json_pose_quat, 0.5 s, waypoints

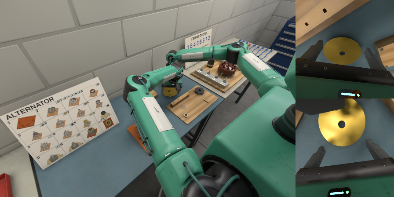R 689 -247 36, -13 9 -99, 58 81 0, 106. L 609 -188 36, 13 -8 -99, 58 82 1, 106. Base. Camera 112 369 700, 57 -41 -71, -58 -82 1
{"right": {"position": [0.689, -0.247, 0.036], "rotation": [0.078, -0.304, -0.949, -0.025], "gripper": 0.106}, "left": {"position": [0.609, -0.188, 0.036], "rotation": [0.075, 0.304, 0.950, -0.018], "gripper": 0.106}, "base": [0.000, 0.000, 0.000]}

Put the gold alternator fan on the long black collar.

{"right": {"position": [0.687, -0.245, 0.008]}, "left": {"position": [0.604, -0.186, 0.009], "rotation": [0.076, 0.308, 0.948, -0.021]}}
